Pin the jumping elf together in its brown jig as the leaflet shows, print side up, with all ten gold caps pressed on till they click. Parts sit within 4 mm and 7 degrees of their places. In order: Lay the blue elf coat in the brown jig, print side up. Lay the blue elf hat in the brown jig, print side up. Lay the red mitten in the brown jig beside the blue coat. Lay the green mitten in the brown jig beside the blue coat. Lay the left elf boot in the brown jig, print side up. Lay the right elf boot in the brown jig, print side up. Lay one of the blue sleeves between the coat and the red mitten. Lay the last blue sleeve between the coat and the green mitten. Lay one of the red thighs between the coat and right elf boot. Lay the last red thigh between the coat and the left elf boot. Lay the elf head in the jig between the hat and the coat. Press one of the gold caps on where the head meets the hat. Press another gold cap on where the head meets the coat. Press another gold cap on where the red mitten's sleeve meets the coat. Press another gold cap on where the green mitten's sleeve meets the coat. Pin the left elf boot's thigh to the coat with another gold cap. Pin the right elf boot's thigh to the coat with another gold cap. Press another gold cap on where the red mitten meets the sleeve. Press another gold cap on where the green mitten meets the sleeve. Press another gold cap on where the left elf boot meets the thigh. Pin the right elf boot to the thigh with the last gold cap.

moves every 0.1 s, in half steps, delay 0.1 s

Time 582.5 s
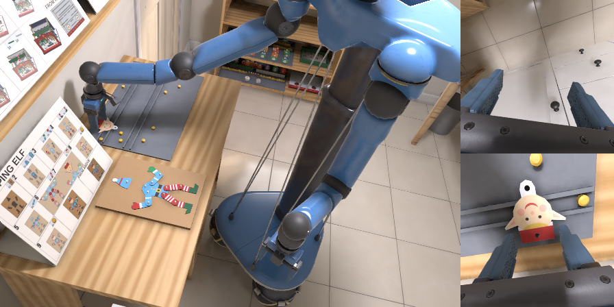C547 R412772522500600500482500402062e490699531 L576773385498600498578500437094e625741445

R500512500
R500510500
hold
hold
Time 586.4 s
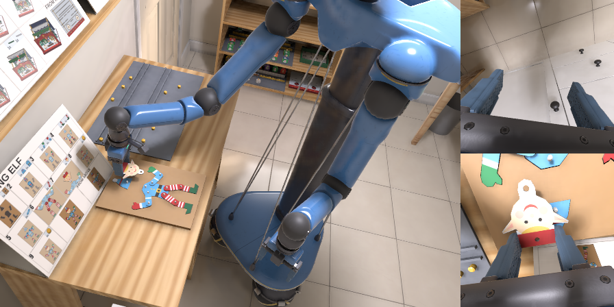C547 R448767461500600500482500402049e514716504 L576773385498600498578500437094e625741445

R518514466
R511516480
R507516491
R503508497
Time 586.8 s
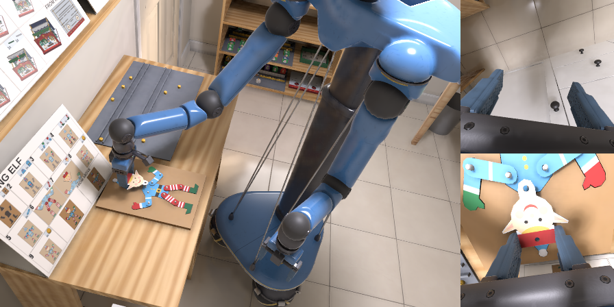C547 R451770455500600500482500402049e515716502 L576773385498600498577500437094e625741445

hold
hold
R500502500
R499506498
R499508498
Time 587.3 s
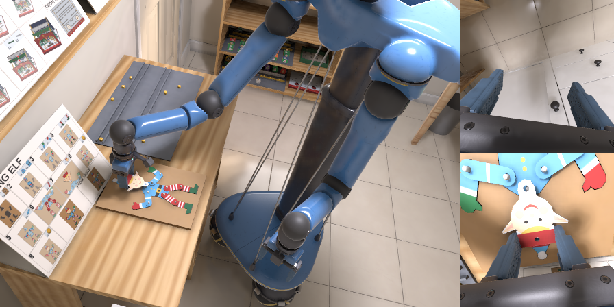C547 R451771455500600500482500402049e515716502 L576773385498600498578500437094e625741445

R498510501
R500512500
R501512502
R501508502
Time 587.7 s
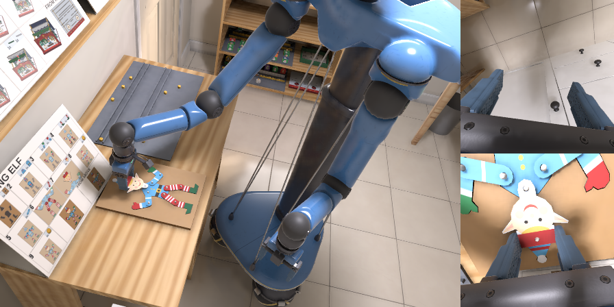C547 R450773455500600500482500402049e515716502 L576773385498600498578500437094e625741445

R500504500
hold
hold
R500502500500500500515
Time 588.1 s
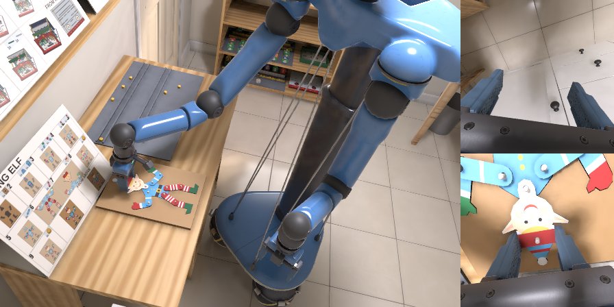C547 R450774455500600500482500402049e515716502 L576773385498600498577500437094e625741445

R500502500500500500513
hold
hold
R500498500
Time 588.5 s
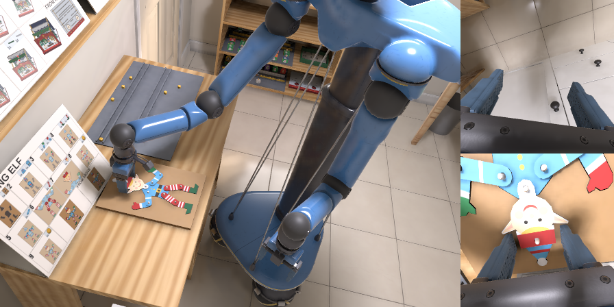C547 R450774455500600500482500402062e515716502 L576773385498600498578500437094e625741445

R501492502
R500484500
R500478500
R500472500
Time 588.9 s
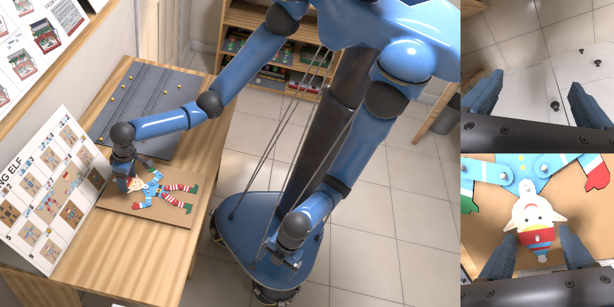C547 R450771455500600500482500402062e515716502 L576773385498600498578500437094e625741445

R500468500
R500474500
R500486500
hold
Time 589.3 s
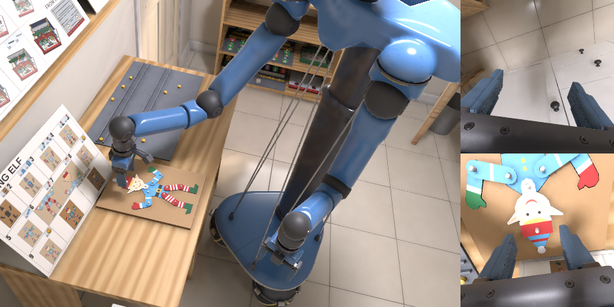C547 R450766455500600500482500402062e515716502 L576773385498600498578500437094e625741445

hold
hold
R502496514500498500463
R504492533
R509490555500496500500
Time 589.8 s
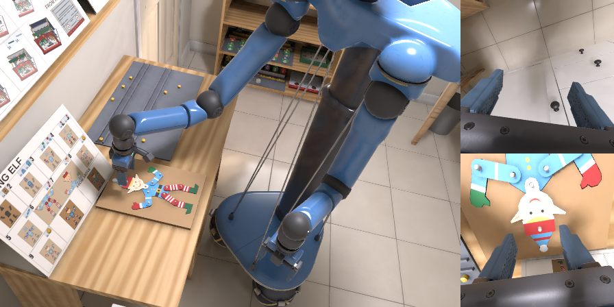C547 R451765459500600500483500401062e516718504 L576773385498600498577500437094e625741445

R511490576500494500500
R514494597502492499500
R516496613502492499500
R518498617499490503500
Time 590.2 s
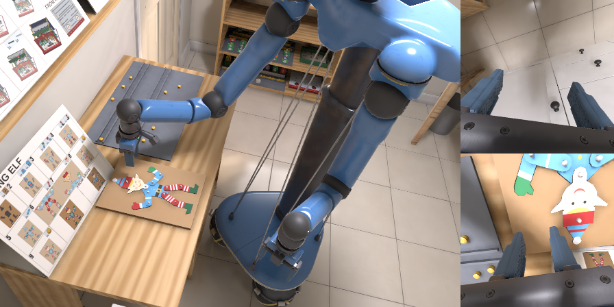C547 R453764479499600500488500401025e522726515 L576773385498600498577500437094e625741445

R516502613498490505500
R512506599500492504500
R510510583501494502500
R507516560502496499500
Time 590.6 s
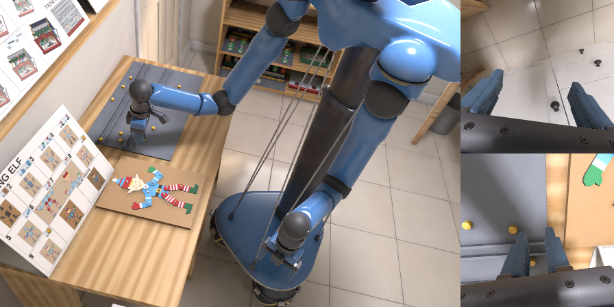C547 R456765501496600498495498400025e530733526 L576773386498600498578500437094e625741445

R504520540503496497500
R501518523503498497500
R501516513502500495500
R502508506
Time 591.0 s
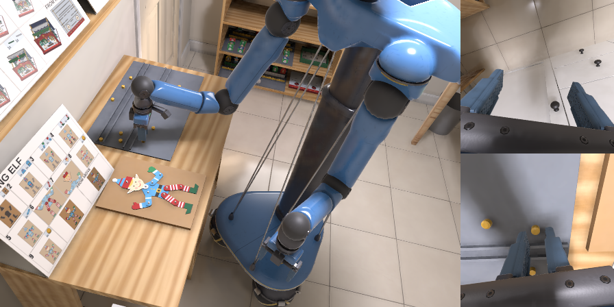C547 R457769507499600499496499400025e531733528 L576773385498600498578500437094e625741445

hold
R500500500502500499500
R500500500
hold
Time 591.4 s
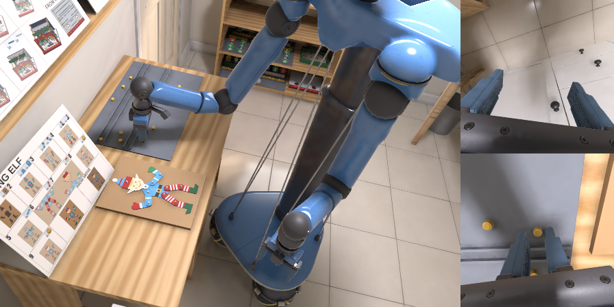C547 R457769507500600500496500400025e530733528 L576773385498600498578500437094e625741445

R500500500
R500510500
R500520500
R500524500
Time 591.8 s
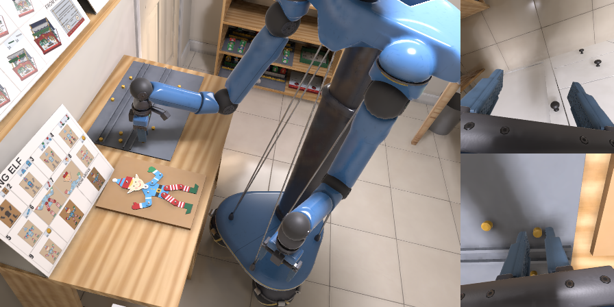C547 R457771507500600500496500400025e531734528 L576773385498600498577500437094e625741445

R499522498
R500516500
R500508500
R500504500
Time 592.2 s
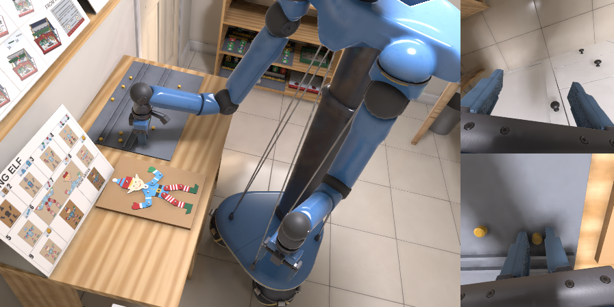C547 R457775507500600500496500400025e531734528 L576773385498600498578500437094e625741445

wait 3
R500498500500500500475
hold
hold
R500500500
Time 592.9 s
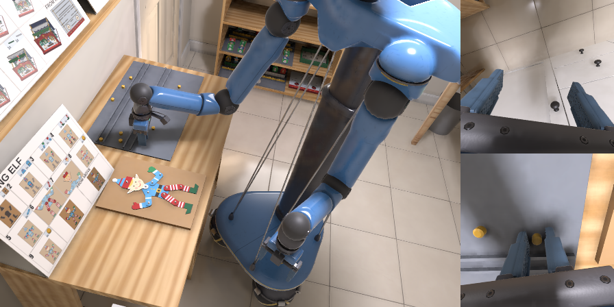C547 R457775507500600500496500400019e531734528 L576773385498600498578500437094e625741445

hold
hold
R500498500
R500492500
R500484500
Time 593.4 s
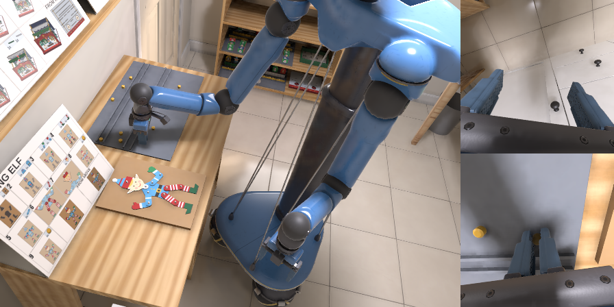C547 R457775507500600500496500400013e531734528 L576773385498600498578500437094e625741445

R500476500
R500472500498500501500
R500470500499500503500
R498474501
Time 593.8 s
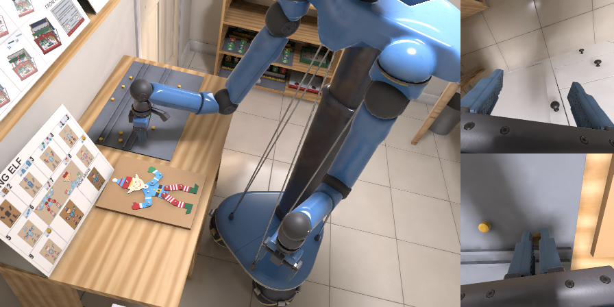C547 R457770507499600500496500400013e531733528 L576773385498600498578500437094e625741445

R500488500
hold
hold
R498492486498500505500
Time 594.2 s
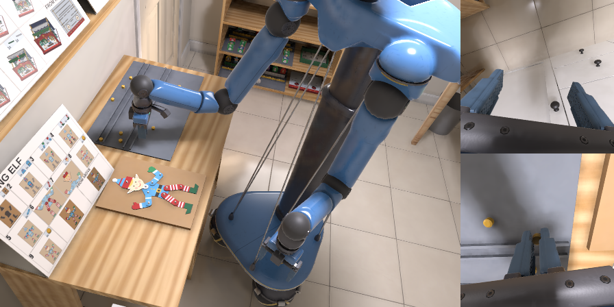C547 R456767507499600500496500400013e530733528 L576773385498600498578500437094e625741445

R495486467498500510500
R493486444498500505500
R493488423499500498500
R489494404501500493500
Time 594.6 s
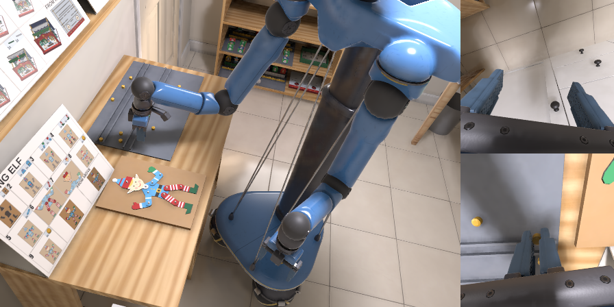C547 R455765498495600499496498400013e528732523 L576773386498600498578500437094e625741445

R486500393501500493500
R485502389500500496500
R485500391
R486502403
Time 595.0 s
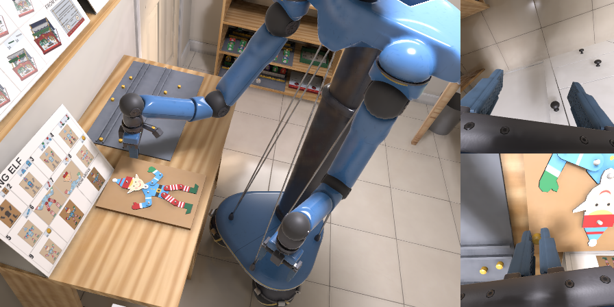C547 R452765474500600500496500400013e519723511 L576773385498600498578500437094e625741445

R490508417
R493514438
R495514459500500500500
R496514476
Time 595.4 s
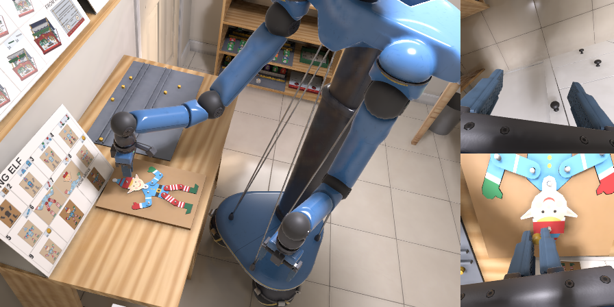C547 R451767458500600500496500400013e515717502 L576773385498600498577500437094e625741445

R497512488
R500508496
hold
hold
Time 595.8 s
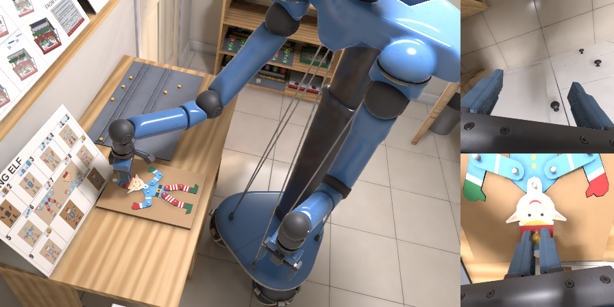C547 R450769455500600500496500400013e515716501 L576773385498600498577500437094e625741445

hold
R501502502
R501506502
R501510502
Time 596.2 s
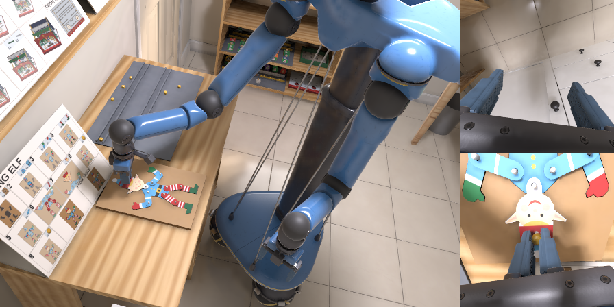C547 R450770455500600500496500400013e515716502 L576773385498600498578500437094e625741445

R501512502
R500514500
R500516500
R500516500
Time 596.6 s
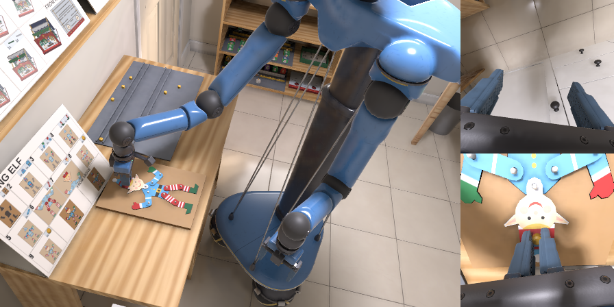C547 R450772455500600500496500400013e515716502 L576773385498600498577500437094e625741445

R500520500
R500512500
R500506500
R500504500
